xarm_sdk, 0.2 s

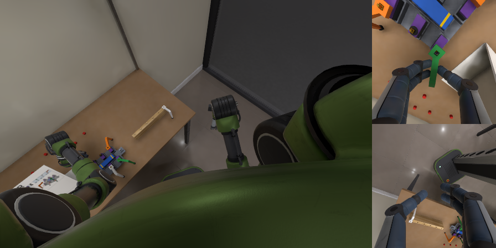R 316 -246 319, -13 2 -99, -88 45 12, 25, tips 0 -22 146, 12 21 147, -12 21 147. L 408 512 105, 5 -2 -100, -88 47 -6, 8, tips 0 13 145, 12 -11 146, -12 -12 146. Base. Camera 87 -17 1006, 36 -12 -93, -32 -95 0
right.set_servo_cartesian([316.0, -246.4, 318.9, 172.9, -2.3, -116.7])
right.set_gripper_position(169)
right.move_thumb(0.0, -21.6, 145.6)
right.move_index(11.5, 20.6, 147.1)
right.move_middle(-11.5, 20.7, 147.0)
left.set_servo_cartesian([407.8, 512.1, 105.2, -176.8, 0.3, -118.2])
left.set_gripper_position(51)
left.move_thumb(0.0, 13.1, 145.0)
left.move_index(11.5, -11.0, 146.5)
left.move_middle(-11.5, -12.1, 146.1)
base.move(0.0, 0.0, 0.0)

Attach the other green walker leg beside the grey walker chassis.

right.set_servo_cartesian([316.0, -246.3, 318.9, 172.9, -2.2, -116.7])
right.set_gripper_position(171)
right.move_thumb(0.0, -22.0, 145.1)
right.move_index(11.5, 20.5, 147.3)
right.move_middle(-11.5, 20.7, 147.2)
left.set_servo_cartesian([409.1, 510.3, 94.4, -176.4, 0.0, -117.3])
left.set_gripper_position(0)
left.move_thumb(0.0, 4.5, 142.3)
left.move_index(11.5, -3.6, 143.3)
left.move_middle(-11.5, -6.6, 143.9)
base.move(-0.1, -0.1, 0.0)
